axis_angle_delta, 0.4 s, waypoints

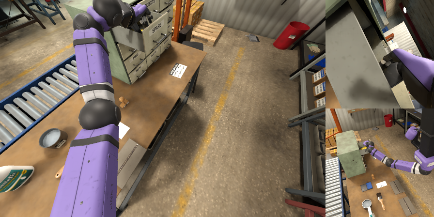R 711 399 347, 49 -16 -85, 81 43 39, 33, tips 16 26 122, 21 76 123, 5 72 122, -13 86 120, -28 88 105. Base. Camera 257 33 619, 42 24 -87, 50 -86 0

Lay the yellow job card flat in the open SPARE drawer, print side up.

position: -0.5 0.0 4.4; rotation: -0.39 0.71 -0.58 0.1; gripper: 3.2; thumb: -0.1 -0.2 0.0; index: 0.0 -0.5 0.0; middle: 0.0 -0.1 0.0; ring: 0.0 -1.0 0.0; little: 0.0 -0.9 0.2
base: 0.0 0.0 0.0
